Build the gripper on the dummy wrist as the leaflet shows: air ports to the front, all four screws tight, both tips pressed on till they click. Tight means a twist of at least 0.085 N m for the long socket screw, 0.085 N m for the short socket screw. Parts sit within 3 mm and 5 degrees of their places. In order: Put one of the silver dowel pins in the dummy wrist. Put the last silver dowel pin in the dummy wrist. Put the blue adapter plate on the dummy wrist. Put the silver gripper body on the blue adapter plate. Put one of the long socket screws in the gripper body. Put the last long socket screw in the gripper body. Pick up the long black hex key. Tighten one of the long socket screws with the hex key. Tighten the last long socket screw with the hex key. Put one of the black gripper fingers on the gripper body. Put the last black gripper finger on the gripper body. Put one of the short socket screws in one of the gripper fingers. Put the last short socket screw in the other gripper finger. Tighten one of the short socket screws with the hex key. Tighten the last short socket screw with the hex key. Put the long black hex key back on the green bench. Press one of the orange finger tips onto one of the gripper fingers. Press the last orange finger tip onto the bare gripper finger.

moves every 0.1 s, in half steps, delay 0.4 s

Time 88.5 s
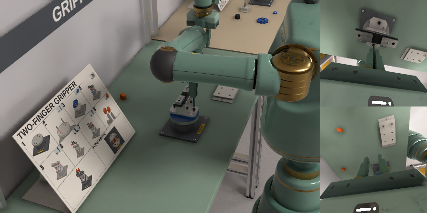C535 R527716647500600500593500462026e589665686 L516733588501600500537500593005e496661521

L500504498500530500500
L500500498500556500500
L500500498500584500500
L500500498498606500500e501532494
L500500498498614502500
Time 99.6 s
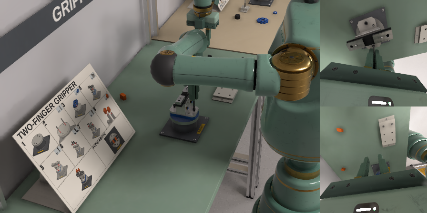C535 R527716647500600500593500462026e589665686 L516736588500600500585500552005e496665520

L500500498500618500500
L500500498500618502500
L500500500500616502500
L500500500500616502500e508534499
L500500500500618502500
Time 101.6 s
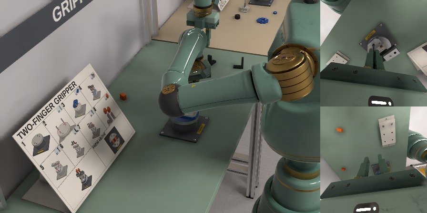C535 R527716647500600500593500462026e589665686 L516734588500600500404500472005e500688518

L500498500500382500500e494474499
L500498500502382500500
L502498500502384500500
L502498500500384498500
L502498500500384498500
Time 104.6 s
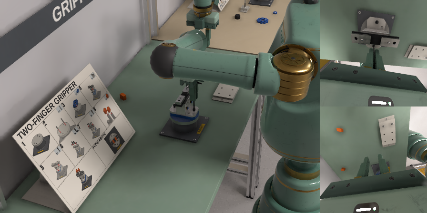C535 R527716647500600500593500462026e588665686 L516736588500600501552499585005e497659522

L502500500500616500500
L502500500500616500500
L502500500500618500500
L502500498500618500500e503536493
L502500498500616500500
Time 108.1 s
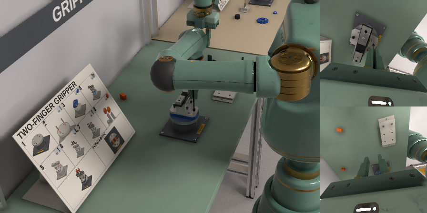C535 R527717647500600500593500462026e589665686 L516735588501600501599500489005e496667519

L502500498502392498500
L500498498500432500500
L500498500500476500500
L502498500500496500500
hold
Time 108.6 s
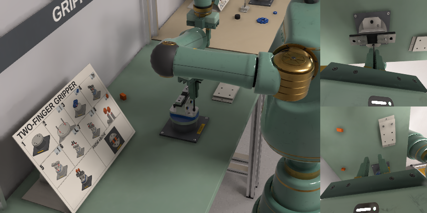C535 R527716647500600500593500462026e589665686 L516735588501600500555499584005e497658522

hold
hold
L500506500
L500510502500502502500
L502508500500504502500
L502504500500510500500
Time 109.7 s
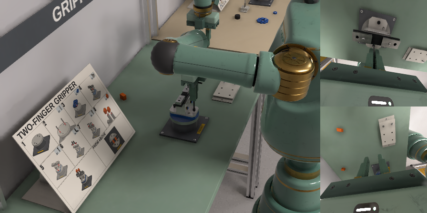C535 R527716647500600500593500462026e589665686 L516736588500600500543500590005e497656523

L502500498500616500500
L500500500500618500500
L500500500498618500500
L500500500500618500500
L500500500500616500500e503538493
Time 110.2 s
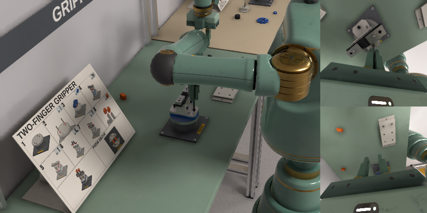C535 R527717647500600500593500462026e589665686 L516736588500600500598500522005e496663521

L500500500500616500500
L500500500500618500500
L500500498502618500500
L500500500502616500500
L500500500500616502500
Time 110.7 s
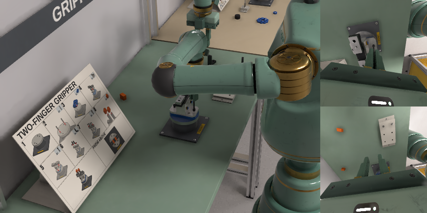C535 R527716647500600500593500462026e589665686 L516736588500600500562499422005e496672519

L500500500500618502500
L500500500500618500500e508536497
L500500500500618500500
L500502500502616500500
L500500500502608500500
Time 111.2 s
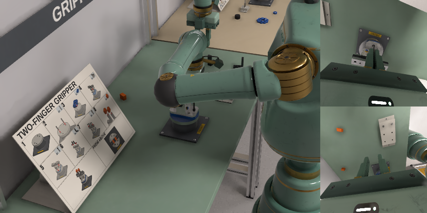C535 R527716647500600500593500462026e589665686 L516736588500600500457500410005e498680518

L500496500500564500500
L500490500500512500500
L500490500500470502500
L502494500500442502500
L502496500500416500500
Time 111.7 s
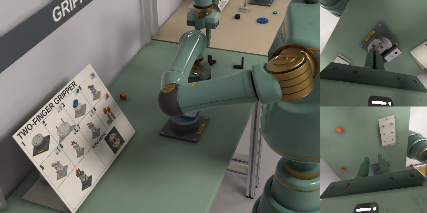C535 R527716647500600500593500462026e588665686 L516736588501600500400501491005e500688518

L502498500502394500500e493478497
L502498498502386500500
L500498498500384500500
L500500500500382498500
L502500500500382498500
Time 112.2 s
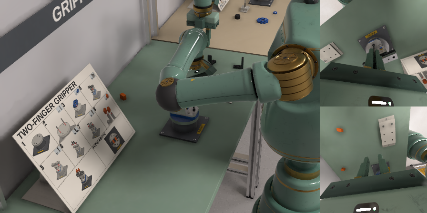C535 R527716647500600500593500462026e588665686 L516735589500600500416500445005e499684518

L502498500500384500500
L502498500500384500500
L500498498500384500500e499476506
L500498498500384500500
L502498500500382500500
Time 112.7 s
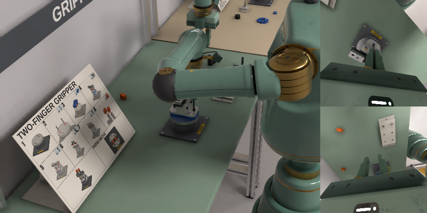C535 R527717647500600500593500462026e589665686 L516735588500600500512500401005e497676518

L502498500500382500500
L500498500500384498500
L500498500500384498500
L502498500500384500500
L502498498500384500500
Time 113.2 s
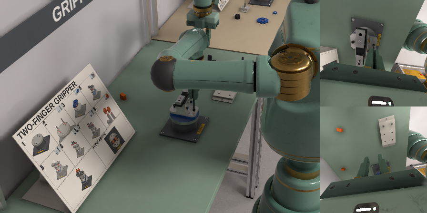C535 R527716647500600500593500462026e589665686 L516735588500600500594500467005e496667520

L502498498500384500500
L502498500500392500500
L500500500500434500500
L500500500500476500500
hold
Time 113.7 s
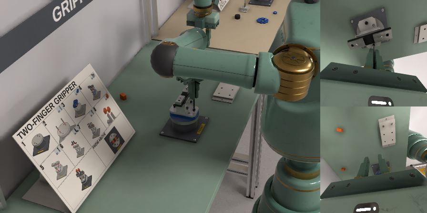C535 R527716647500600500593500462026e589665686 L516735588500600500572500570005e497658522

hold
L500504500
L500508500502500500500
L500508498502502500500
L500506498500510500500
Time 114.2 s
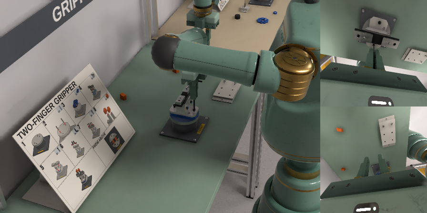C535 R527716647500600500593500462026e589665686 L516735588500600500537500593005e498653523

L502504500500532500500
L502500500500556500500
L500500500500584500500
L500500500500606500500
L500500500500614500500e496540488
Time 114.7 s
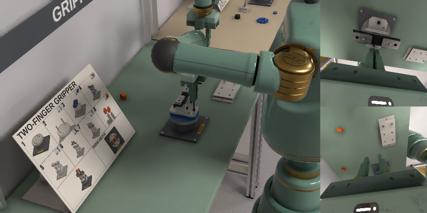C535 R527716647500600500593500462026e589665686 L516737588501600500543499590005e497655523

L500500498500616502500
L500500498502618502500
L500500498500618500500
L500500500500616500500
L500502500500616502500
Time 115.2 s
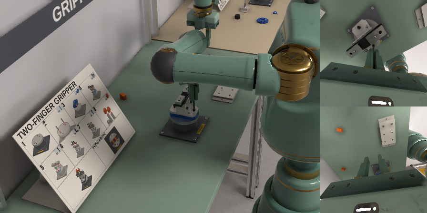C535 R527717647500600500593500462026e589665686 L516737588501600500598499522005e496662521

L500502500500618502500
L500500500500618502500
L500500500500616502500
L500500498502616500500e505536493
L500500500502618500500
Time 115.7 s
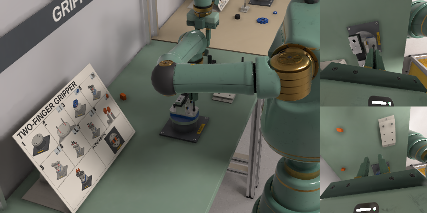C535 R527716647500600500593500462026e589665686 L516737588501600500562500422005e496671519

L500500500500618502500
L500500500500616502500
L500502500502616500500
L500502500502618500500
L500500500500608502500e510532498
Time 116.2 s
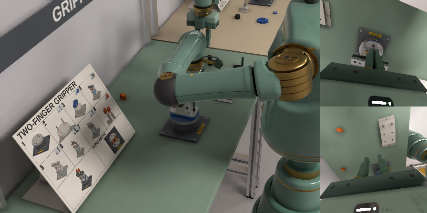C535 R527716647500600500593500462026e589665686 L516737588501600500457501410005e497679518

L500494500500564502500
L500490500500512500500
L500490500502470500500
L500494500502444500500
L502498500500416500500
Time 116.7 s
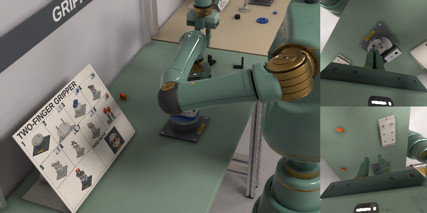C535 R527716647500600500593500462026e589665686 L516737588500600500400500491005e499686518

L502498500500394500500
L502498500500386498500
L500498498500384498500
L500500498500382500500
L502500500500382500500
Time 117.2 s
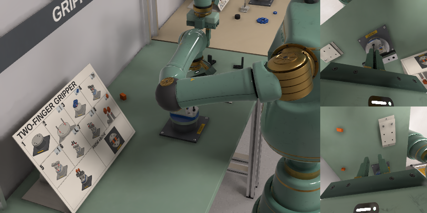C535 R527716647500600500593500462026e589665686 L516735588500600501416501445005e498683518

L502498500500384498500e497476505
L500498500500384498500
L500498500500384500500
L502498500500384500500
L502498498500382498500
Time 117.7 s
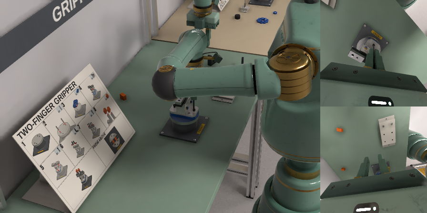C535 R527716647500600500593500462026e589665686 L516735588500600501512501401005e497674518

L500498498500382498500
L500498500500384498500
L502498500500384498500
L502498500500384500500
L502498500500384500500
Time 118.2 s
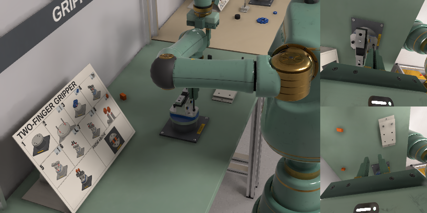C535 R527716647500600500593500462026e589665686 L516735588500600501594500467005e496666519

L502498500500384498500
L500498500500392498500
L500498500500432500500
L502500498500476500500
L502500498500496500500
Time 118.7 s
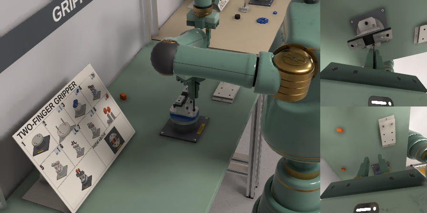C535 R527716647500600500593500462026e589665686 L516735588500600500572500570005e497657522

hold
L500498500
hold
hold
L500504500
L500508500
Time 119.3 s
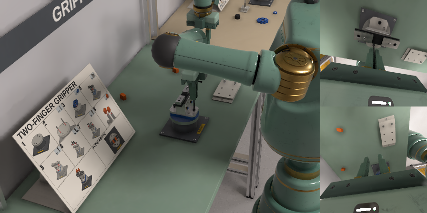C535 R527716647500600500593500462026e589665686 L516735588501600500537499593005e498652524

L502508500498504500500
L502506500500512500500
L500502500500532500500
L500500500500556500500
L500500500500584500500
L500500498500606500500
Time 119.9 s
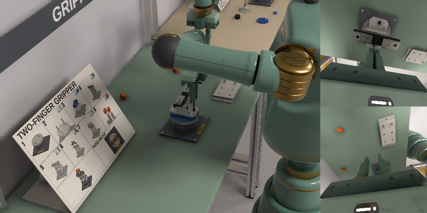C535 R527716647500600500593500462026e589665686 L516737588501600500539500592005e498653524

L500500498502614500500
L500500498502616502500
L500500500500618502500e499538492
L500500500498616500500
L500500500500616500500
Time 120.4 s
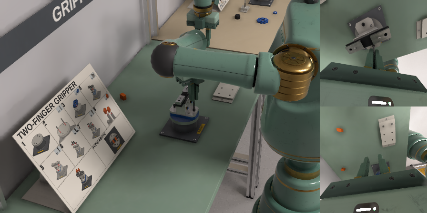C535 R527716647500600500593500462026e589665686 L516737588501600500591499542005e497658522

L500500498502618502500
L500500500500618502500
L500500500500616502500
L500500500500616500500
L498500500500618500500
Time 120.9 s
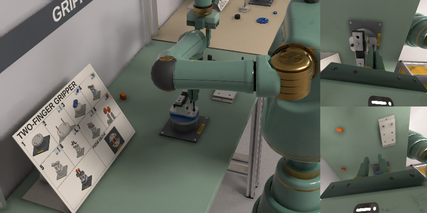C535 R527716647500600500593500462026e589665686 L516737588501600500578499437005e496668520

L500500500500618500500e505536495
L500502500502616502500
L500502500502616502500
L498502500502618500500
L498500500500618500500
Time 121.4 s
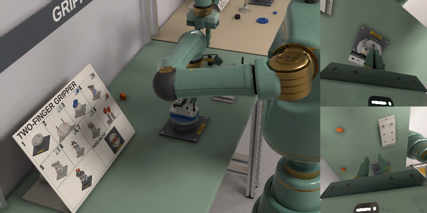C535 R527716647500600500593500462026e589665686 L516737588501600499478500403005e497675519

L500500500500608502500
L500496500502562502500
L500490500502512500500
L498490500500472500500
L500494500500444500500
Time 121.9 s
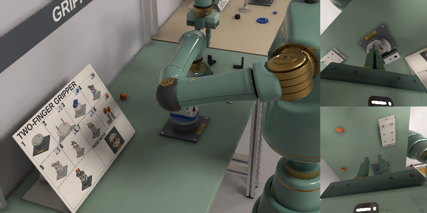C535 R527716647500600500593500462026e589665686 L516737588501600499403501476005e499684518

L502496500500414500500e494482501
L502498500500394500500
L502500500500386500500
L500498500500384500500
L502498500500382500500
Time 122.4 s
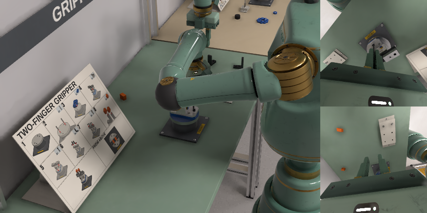C535 R527717647500600500593500462026e589665686 L516735589500600500407500464005e498683518

L502498500500382500500
L502498498500384500500
L500498498500384498500
L500498500500384498500
L502498500500384500500e499474504
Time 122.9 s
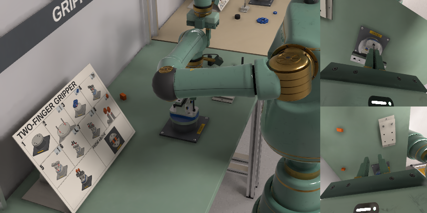C535 R527716647500600500593500462026e588665686 L516735589500600500490500400005e497675519

L502498500500382500500
L502498500500382500500
L500498500500384500500
L502498500500384500500
L500498500500382500500
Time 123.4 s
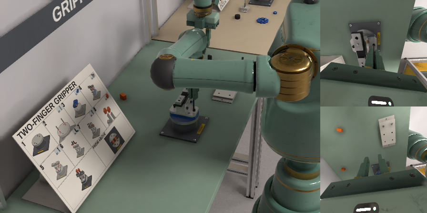C535 R527717647500600500593500462026e588665686 L516735588500600500585500447005e496666520

L500498500500384500500
L502498500500384500500
L502498500500392500500
L502498498500434500500
L502500498500476500500
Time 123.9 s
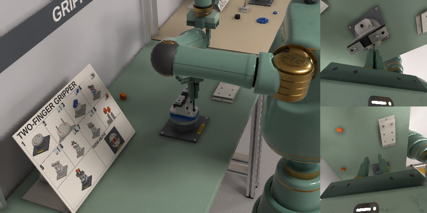C535 R527716647500600500593500462026e588665686 L516735588500600500585500553005e497657522

L500500500
hold
hold
hold
L502504498
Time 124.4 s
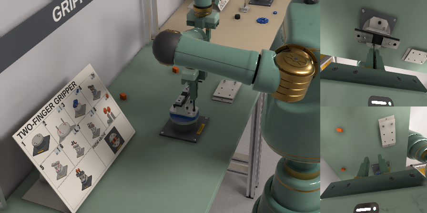C535 R527716647500600500593500462026e588665686 L516735588500600499537501593005e498650525

L502510500502502500500
L500508500502504500500
L500504500500510500500
L500504500500530500500
L500502500500552500500
L500500500502570500500
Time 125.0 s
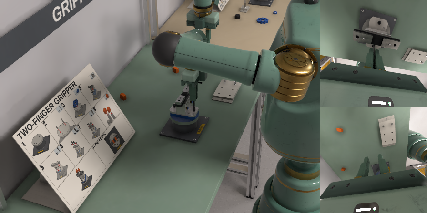C535 R527716647500600500593500462026e588665686 L516736588500600500538500592005e498651525

L500500500502580500500
L500500500502582500500
L500500500500582502500
L500500500500584502500
L500500500500582502500
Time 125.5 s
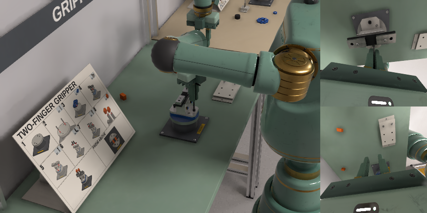C535 R527716647500600500593500462026e589665686 L516737588501600500574499567005e497655523

L500500500500570500500
L500500500500558500500
L500500500502554500500
L500500500502554502500
L500500500500552502500
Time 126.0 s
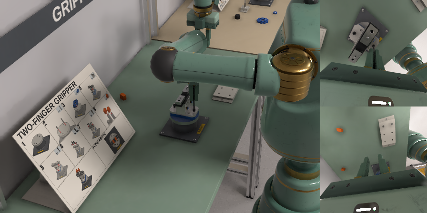C535 R527716647500600500593500462026e589665686 L516737588501600500600499496005e496661521

L500500500500552502500
L500500500500554500500
L500500500500554500500
L500500500502552500500
L500500500502552502500e501522494
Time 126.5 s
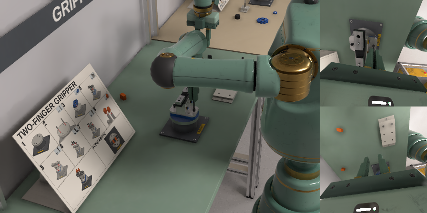C535 R527716647500600500593500462026e589665686 L516737588501600500585499447005e496665520

L500500500500554502500
L500500500500552502500
L500500500500478500500
hold
hold
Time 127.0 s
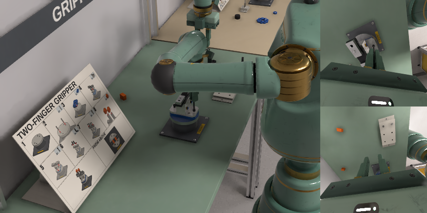C535 R527716647500600500593500462026e589665686 L516737588501600500548500412005e496670519

hold
hold
L500500500500502500500
L500500500500504500500
L500500500502514500500
L500500500502522502500
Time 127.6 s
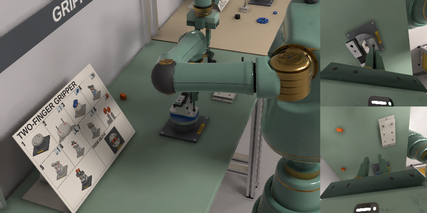C535 R527716647500600500593500462026e588665686 L516737588501600500552499414005e496670520

L500500500500516502500
hold
hold
hold
L500500500502502500500
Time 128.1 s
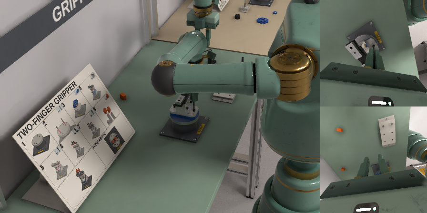C535 R527716647500600500593500462026e588665686 L516737588501600500542500409005e496671519

L500500500502504500500
L500500500500514500500
L500500500500522502500
L500500500500516502500
hold
hold
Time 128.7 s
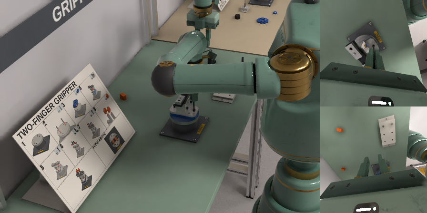C535 R527716647500600500593500462026e588665686 L516737588501600501539500408005e496671519

R501504508500514500510 L500500500500492500500
R504510515500530500500 L500498500500482500500
R506516523500546500500 L500484500500484500500
R507520531500560500500 L500464500502492500500
R508524539500572500500 L500440500502496500500
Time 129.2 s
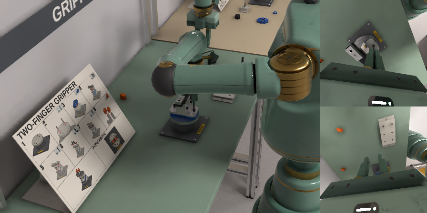C535 R527716647500600500593500462026e589665686 L516737588501600500530500405005e496672519

R509530543502580500500 L498426500500492500500
R511530543502584500500 L492430503498464500500
R511530543500584502500 L485448506498434500500
R509530545500584502500 L481474509500420498500
R509530545502584500500 L479496507500414498500
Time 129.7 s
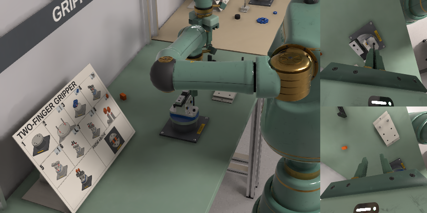C535 R528721655500600499564499423036e593669688 L516730588501600501540501408005e496666518

R509528543502584500500 L477504508500414500500
R509528543502584500500 L479504507500414500500
R509530545500584500500 L481506509500414500500
R509530545500584502500 L479506509500414500500
R509530543502584502500 L479504507500414500500
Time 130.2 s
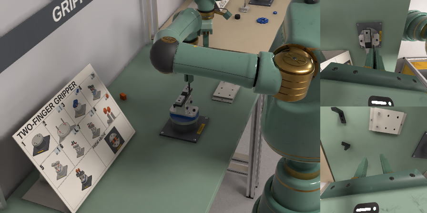C535 R530730667500600500489500401036e600676689 L512719590501600500584499446005e497653520

R509528543502584500500 L479506507500412500500
R509528543502584500500 L479506507500412500500
R509530545502584500500 L479506507500416500500
R509528545502584502500 L481510507500424502500
R509526543502580502500 L483520505500432502500
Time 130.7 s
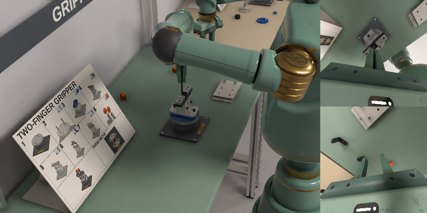C535 R532738679500600499421499439036e605681689 L506721593501600500597499525005e498647523

R508526537500574500500 L488532504502448500500
R507522533500566500500e503524493 L492542503502466500500
R506518527502554500500 L496540501500482500500
R505514521502542500500 L500528500500494500500
R504510515502530502500 L502512500
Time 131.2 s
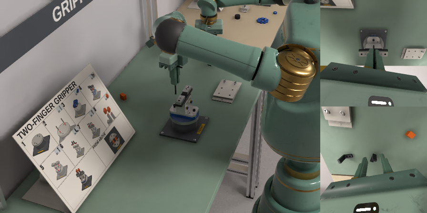C535 R535747691500600500401500514036e608686688 L500724595500600500552500585005e501643527

R503506508500518502500
R501502504500508500500
R500500502
R500500500500502500500
hold
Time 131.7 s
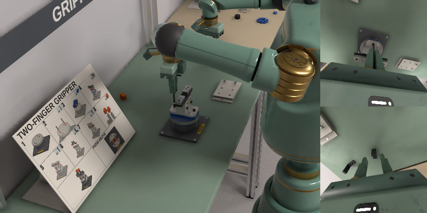C535 R536752698500600500419500558036e608690687 L499733596500600501537499593005e500648529

hold
hold
L500500500
hold
R500498498
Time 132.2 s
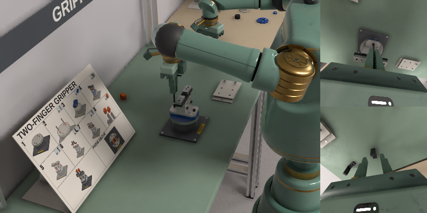C535 R536752699500600500422500562036e608691687 L499733595500600501537499593005e500648529

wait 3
R502498500 L502506498
L502512498498498500500
L500512498
L500508500500500500500
L500506500500504500500
L500504498500510500500
